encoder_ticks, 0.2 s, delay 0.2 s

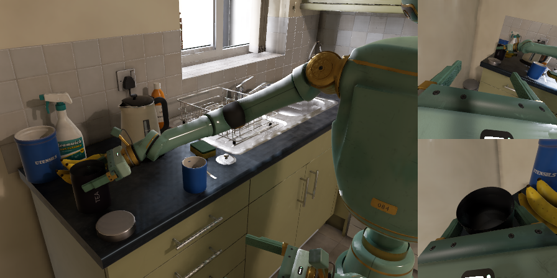R joints 29 54 -19 63 18 -24 -126, 603 -655 98, 84 -42 -34, -45 -89 0, 95. L joints 65 14 -93 68 -139 -25 -144, 552 -125 121, 34 -94 0, -94 -34 0, 110. Torso joints 405. Camera 917 150 592, -64 -64 -43, -70 71 0
2379,2660,1836,2770,2252,1769,614,95,2791,2203,995,2820,467,1762,415,110,405

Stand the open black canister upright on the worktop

2383,2659,1833,2767,2254,1770,613,110,2791,2203,995,2819,467,1762,415,110,405
